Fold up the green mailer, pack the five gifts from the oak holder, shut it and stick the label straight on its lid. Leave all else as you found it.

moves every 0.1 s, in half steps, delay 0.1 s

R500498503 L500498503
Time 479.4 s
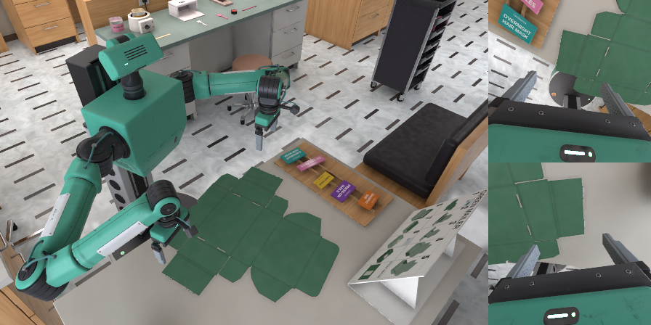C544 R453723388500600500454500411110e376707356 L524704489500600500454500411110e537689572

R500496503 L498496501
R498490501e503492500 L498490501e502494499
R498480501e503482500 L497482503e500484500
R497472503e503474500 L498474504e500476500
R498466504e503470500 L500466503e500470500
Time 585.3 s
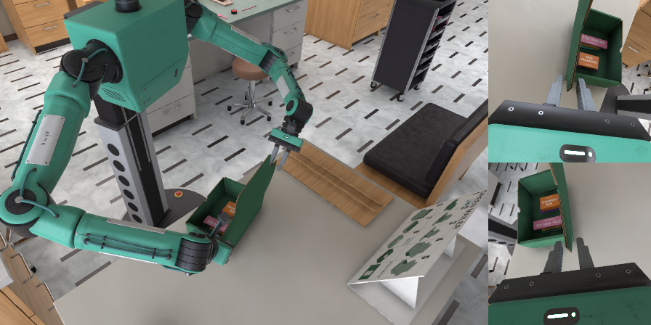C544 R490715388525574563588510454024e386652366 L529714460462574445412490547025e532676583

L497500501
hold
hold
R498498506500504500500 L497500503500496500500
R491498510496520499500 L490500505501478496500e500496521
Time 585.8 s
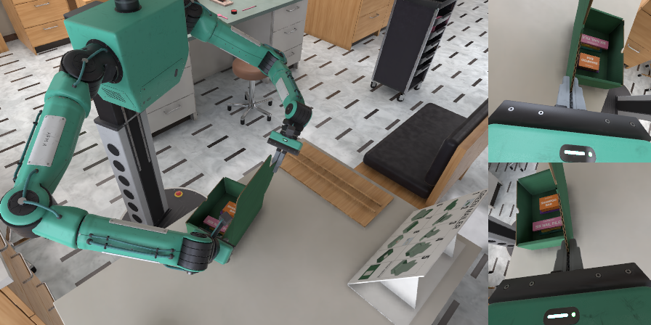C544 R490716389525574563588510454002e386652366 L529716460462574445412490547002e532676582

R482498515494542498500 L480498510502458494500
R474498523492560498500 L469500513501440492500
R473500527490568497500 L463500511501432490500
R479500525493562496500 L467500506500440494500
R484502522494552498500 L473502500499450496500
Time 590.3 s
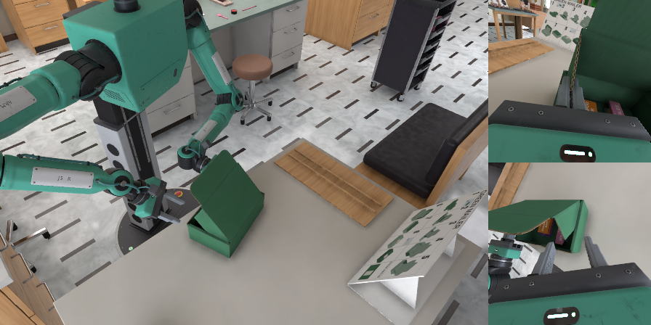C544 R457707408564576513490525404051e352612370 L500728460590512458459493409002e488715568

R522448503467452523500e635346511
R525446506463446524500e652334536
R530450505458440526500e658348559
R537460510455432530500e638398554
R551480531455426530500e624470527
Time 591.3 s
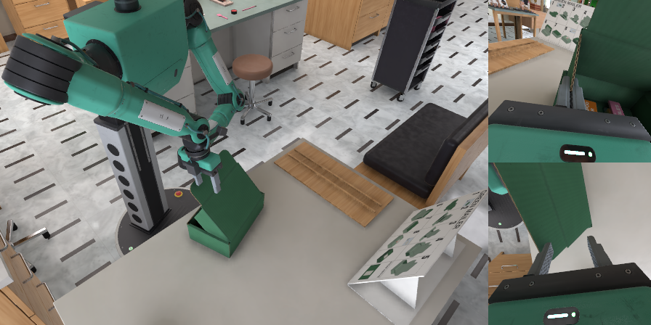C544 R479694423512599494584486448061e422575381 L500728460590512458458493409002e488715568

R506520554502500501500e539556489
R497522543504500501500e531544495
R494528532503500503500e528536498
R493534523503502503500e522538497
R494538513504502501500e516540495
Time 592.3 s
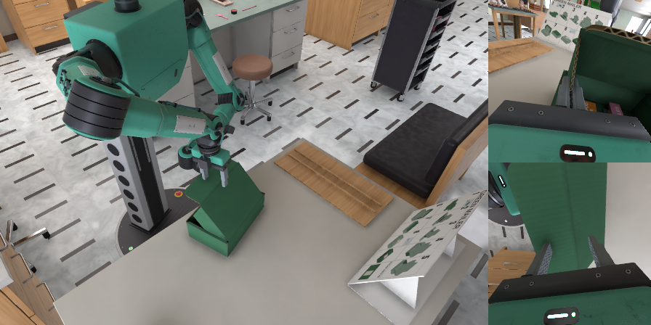C544 R481705438506600496587493452064e436593379 L500729461590511457458492410002e489715569

R506470494
R509440484499502496500
R497430470501506492500
R479434455504514489500
R460442428509522484500
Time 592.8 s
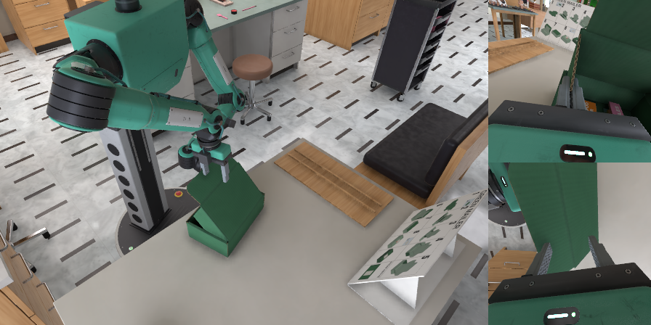C544 R482695434509600497586491450064e428587378 L500728461590512457458492410002e489715568

R447450410512528481500e318502452
R443460408515530480500e324502478
R447468416514530481500e328528485
R452474422513528485500e330574488
R461480437510522488500 L501502503
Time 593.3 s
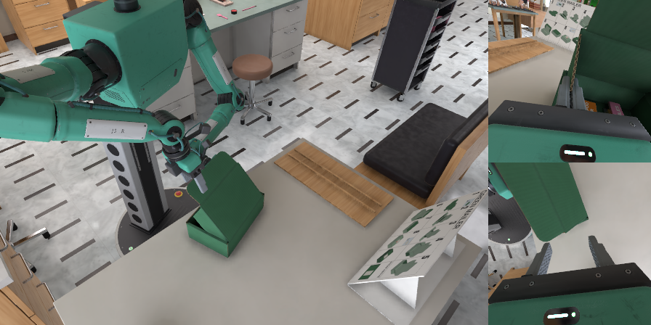C544 R469683412526597504569485429064e382589369 L500728460590512458458493409002e488715568

R480490471
R495496494
hold
R501500503500502500500
hold
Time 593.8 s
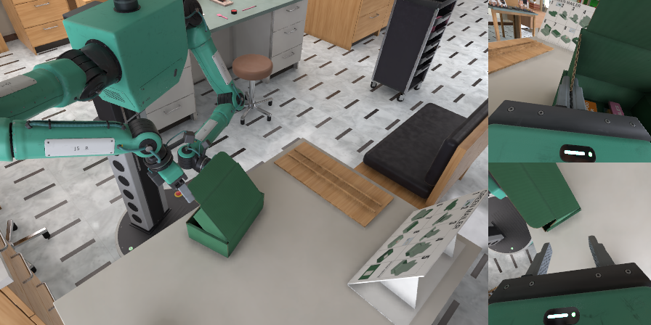C544 R464681403531595506561485422064e364600368 L500728460590512457458493410002e489715568

hold
hold
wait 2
R499498504
hold
hold
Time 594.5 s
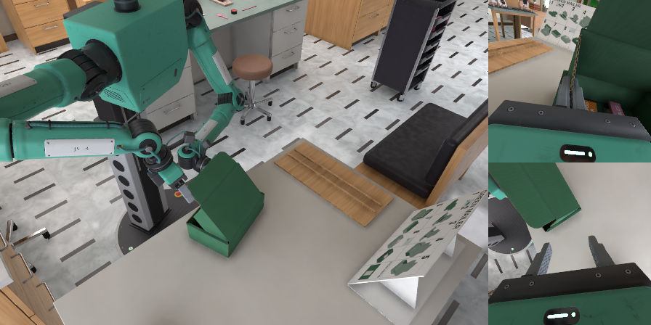C544 R464681403531595506560485422064e364601368 L500728460590512457458493410002e489715568

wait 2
R498498499
R493498496498502499500
R490498491497504501500e489506501
R487498488499506502500e484502503
R486498485499506502500e480510504
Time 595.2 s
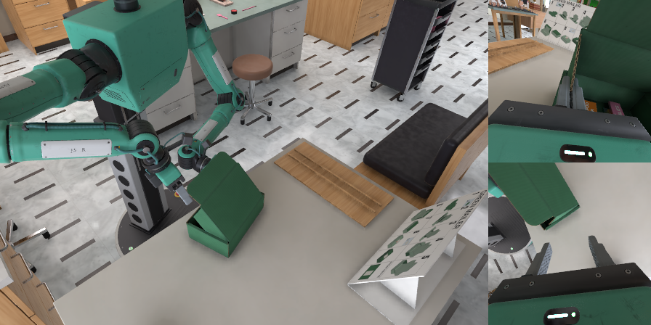C544 R462681401531595504559484421064e362602368 L500728460590512457458493410002e489715568

R484500484499508502500e476516503
R480500483499508502500e473522504
R480502483499508502500e473526504
R480504485499508502500e473532504
R479506487501508503500e475536505
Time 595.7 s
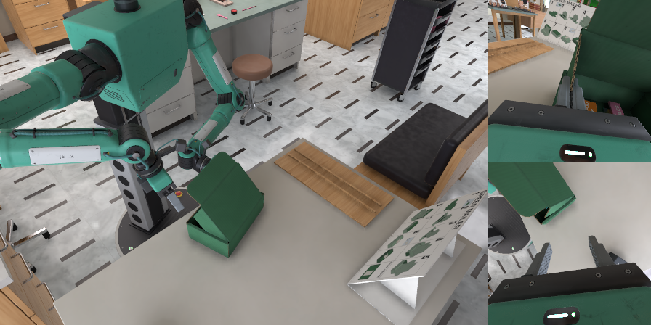C544 R458681396530595502553485417064e355608370 L500728460590512457458493410002e489715568

R480508490503508503500e475542505
R483510495504508501500e479544506
R485512500504506501500e481550507
R490512505503504503500 Le499502497
R494516511505502504500e497564501 Le503506499
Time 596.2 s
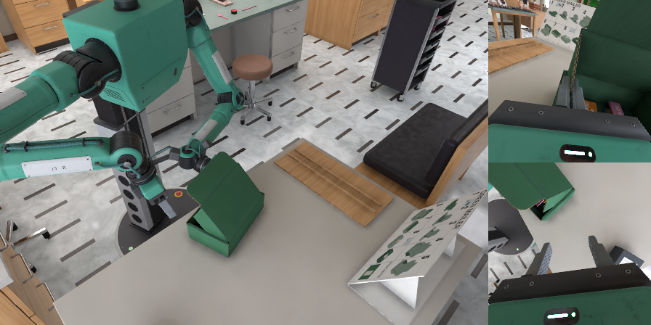C544 R453684394529596504548489413064e348620371 L500728460590512457458493410002e488714568

R499518516505500504500e504552499
R507512523506498502500e513562500
R511512531506494502500e523568499
R517512533505492504500e533566496
R524508537503490503500e544564495
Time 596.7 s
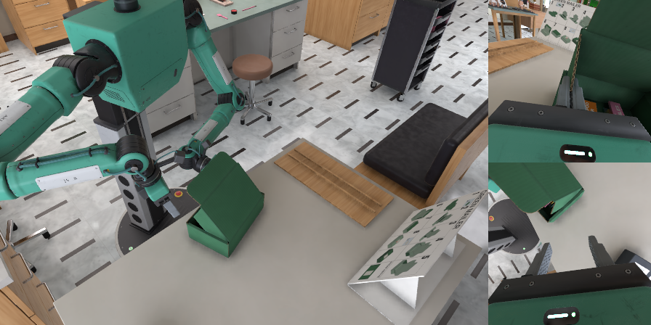C544 R455689399526596510550495414064e350637371 L500729460590512457458493410002e489715568

R527506540501488503500e550558495
R528502543501484503500e556550495
R530500543499484504500e563542493
R532496544497482503500e571536493
R532492544495482503500e573528494
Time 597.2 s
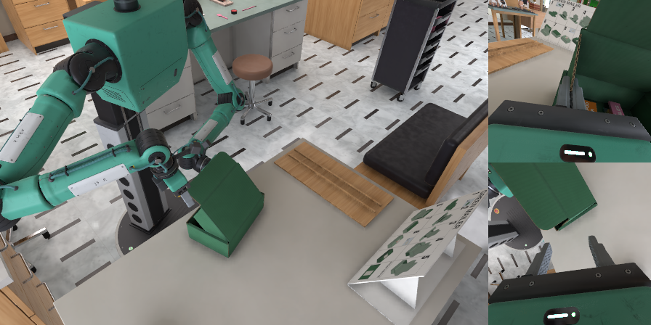C544 R463690410521597513561498421064e364652369 L500729460590512457458493410002e489715568

R533488542492482504500e576516491
R532486539491480503500e576510493
R528486536491480503500e573504496
R525484535491482503500e570498497
R524482531489484503500e568494497
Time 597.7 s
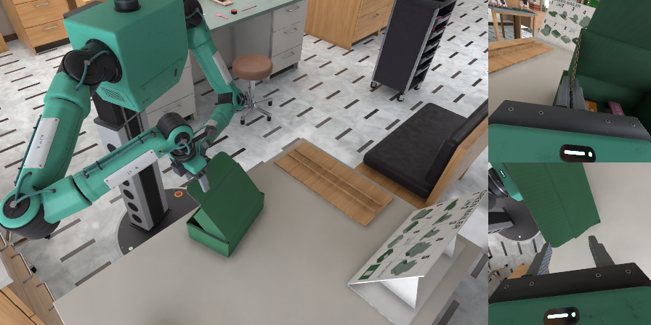C544 R471687420516598509575494434064e384656368 L500729460590512457458493410002e489715568

R521482526487484502500e562488497
R518484523487486502500e557486499
R516484522487486502500e552486500
R513484519489488503500e549486503
R510486514491490501500e539486504
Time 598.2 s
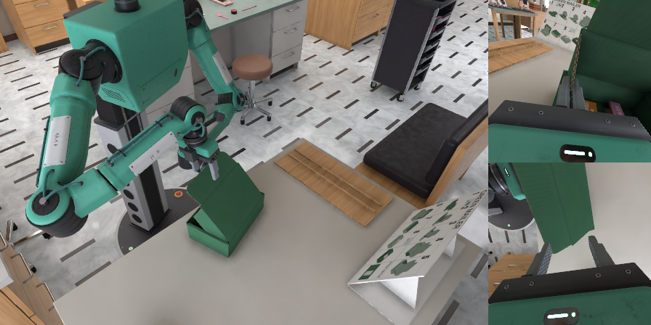C544 R476683426513599499583489446064e401653367 L500729460590512457458493410002e489715568

R509488511491492501500e533486502
R506490508491494501500e525486500
R504492508
R503496505498498499500
R501498504
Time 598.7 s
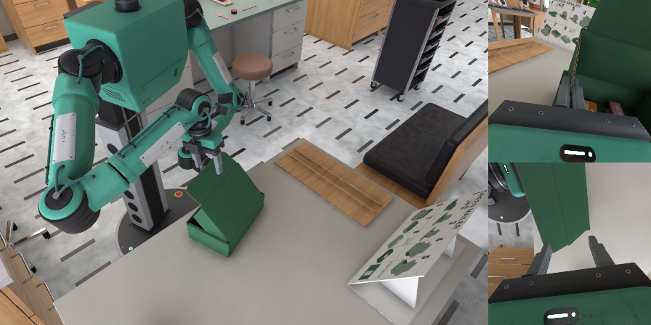C544 R478681428512599494586486451064e409650367 L500729460590512457458493410002e489715568

hold
hold
R508534519499500502500
R518570535501500504500
R517580539503500505500
R511568531
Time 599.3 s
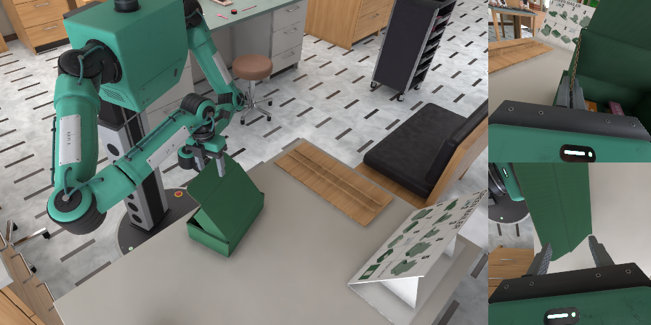C544 R481689431510599494587488452064e412654370 L500729460590512457458493410002e489715568

R501556523501500503500
R496548520501500503500
R493540515503500503500
R494540511503500505496
R500544506504500508500
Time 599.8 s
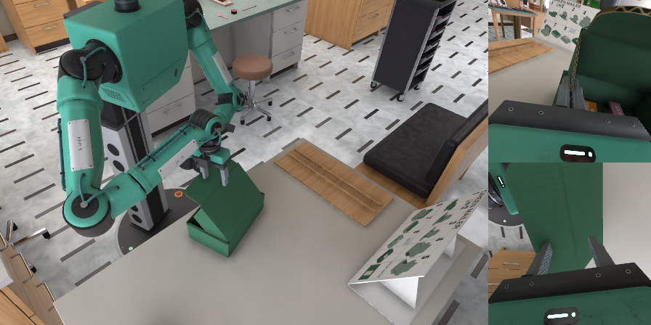C544 R481704437507600496587492451064e414662373 L500729460590511457458493410002e489715568

R510544501506500508492
R516538497501500498500
R516526497493500483494
R512516495490502480500
R507510498494502487500
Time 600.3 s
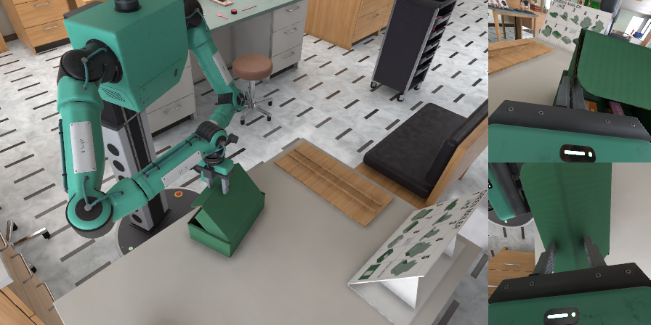C544 R483714436507600496587492452047e413666374 L500729460590511458459493409002e489715568

R504508499496500492500
hold
hold
R499496502506500513511
R499488504513500525516 L497498501501502503522
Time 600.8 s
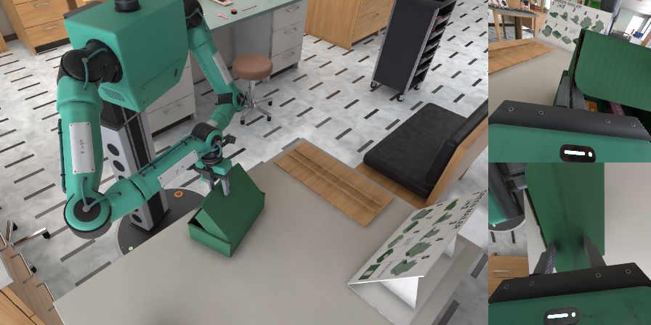C544 R484715436513599493587486452047e412667374 L500729460590511458459493409002e489715568

R496482507517500533500
R493478508519502533500 L494498505
R494482506514500521500 L479496512
R496492505506500508500 L461492523500498500504
L451490541
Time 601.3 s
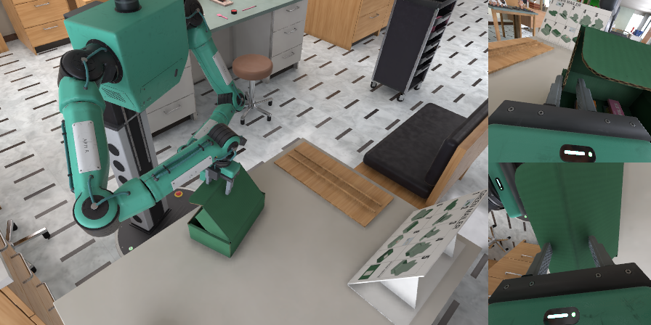C544 R483711437488599507587515452063e417665375 L498729461590512457458493410024e488715569

R497498503498500499500 L458488554499500504507
L494480565502506520500e521488565
R499500504 L531472569507514538509e550470585
L548466561514516555500e563460587
R499500504 L547464551521516565512e549464570
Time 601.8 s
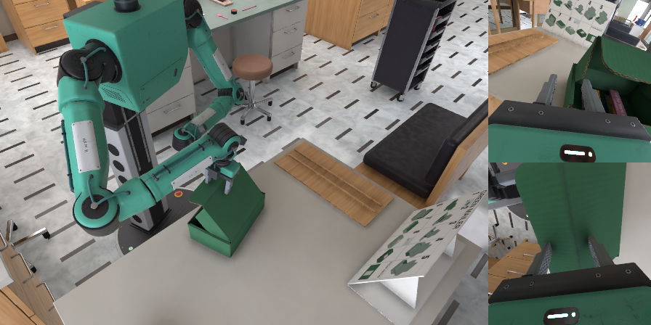C544 R482711437487599507586515452063e418665376 L494724475585526454455489411044e490714583

L553466519532514565500e519486519
L564474485542510560514e504508449
R497500501 L582480459550508560500e533496389
R498502499 L597486447555508559515e565466361
R498502499 L589496432548506559500e562452350
